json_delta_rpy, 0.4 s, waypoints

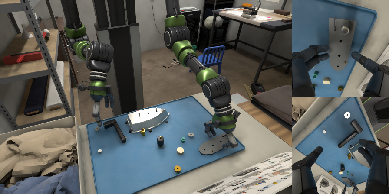R 414 -201 956, 0 0 -100, -85 52 0, 91, tips 0 -54 145, 12 54 147, -12 53 147. L 625 206 829, 0 0 -100, 100 9 0, 51, tips 0 35 132, 12 -33 133, -12 -34 133. Base. Camera 975 -220 1419, -76 26 -59, 36 93 -4

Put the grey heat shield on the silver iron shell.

{"right": {"position": {"x": 0.1, "y": 0.0, "z": 0.0}, "rotation": {"roll": 0.1, "pitch": 0.0, "yaw": 0.1}, "thumb": {"thumb_x": 0.0, "thumb_y": -0.8, "thumb_z": -0.1}, "index": {"index_x": 0.0, "index_y": 0.4, "index_z": 0.0}, "middle": {"middle_x": 0.0, "middle_y": 0.4, "middle_z": 0.0}}, "left": {"position": {"x": -1.6, "y": -0.3, "z": -16.9}, "grip": 0.41, "thumb": {"thumb_x": 0.0, "thumb_y": 0.9, "thumb_z": 0.6}, "index": {"index_x": 0.0, "index_y": -0.1, "index_z": -0.1}, "middle": {"middle_x": 0.0, "middle_y": -0.4, "middle_z": 0.2}}, "base": {"forward": 0.1, "left": -0.1, "turn_left": 0.0}}
